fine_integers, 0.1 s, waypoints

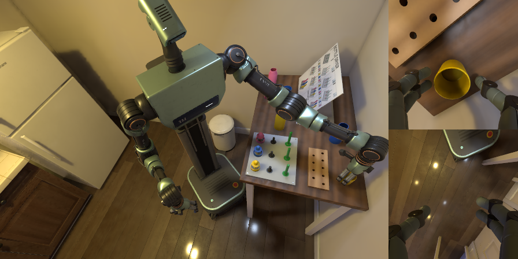R 331 -272 28, 0 0 -100, 34 94 0, 72, tips 0 -45 146, 12 44 146, -12 44 146. L 611 450 46, 0 0 -100, -5 100 0, 69, tips 0 44 146, 12 -43 147, -12 -42 147. Base. Camera 687 -161 994, -62 14 -77, 47 85 -23
33105,-27174,2767,-5423,-30943,29,7243,0,-4525,14560,1152,4422,14634,-1152,4435,14638,61102,45006,4648,-768,31390,-20,6917,0,4392,14557,1152,-4252,14672,-1151,-4217,14692,0,0,0

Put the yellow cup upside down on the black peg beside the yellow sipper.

33136,-27170,2831,-5547,-30856,26,7190,0,-4475,14558,1152,4455,14635,-1152,4468,14639,61023,45071,4685,-864,31426,26,5872,0,3992,14557,1152,-3752,14672,-1151,-3817,14692,-2,-14,-3
